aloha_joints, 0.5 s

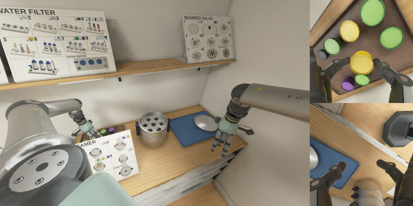R joints 114 2 -126 71 -64 34 -24, 618 -33 281, 0 0 -100, -100 -5 0, 62, tips 0 -41 145, 23 100 132, 0 39 146, -23 100 132. L joints 80 91 -119 57 -58 29 -17, 252 751 82, 4 -17 -99, -19 97 -17, 42, tips 0 31 145, 23 -94 136, 0 -29 146, -23 -90 140. Torso joints 888. Base. Head 36 35. Camera 126 56 772, 66 47 -58, 58 -81 0
[1.404, 1.591, -2.084, 1.003, -1.018, 0.512, -0.302, 0.33, 0.000, 0.031, 0.145, 0.023, -0.094, 0.136, 0.000, -0.029, 0.146, -0.023, -0.090, 0.140, 1.984, 0.038, -2.199, 1.238, -1.110, 0.586, -0.412, 0.49, 0.000, -0.041, 0.145, 0.023, 0.100, 0.132, 0.000, 0.039, 0.146, -0.023, 0.100, 0.132, 0.888, 0.000, 0.000, 0.000, 0.621, 0.618]

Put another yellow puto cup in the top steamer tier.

[1.485, 1.658, -1.958, 1.188, -1.161, 0.345, -0.195, 0.22, 0.000, 0.027, 0.144, 0.023, -0.095, 0.136, 0.000, -0.023, 0.145, -0.023, -0.094, 0.135, 1.984, 0.038, -2.199, 1.238, -1.109, 0.586, -0.412, 0.49, 0.000, -0.041, 0.145, 0.023, 0.102, 0.129, 0.000, 0.039, 0.146, -0.023, 0.102, 0.129, 0.888, 0.000, 0.000, 0.000, 0.619, 0.619]
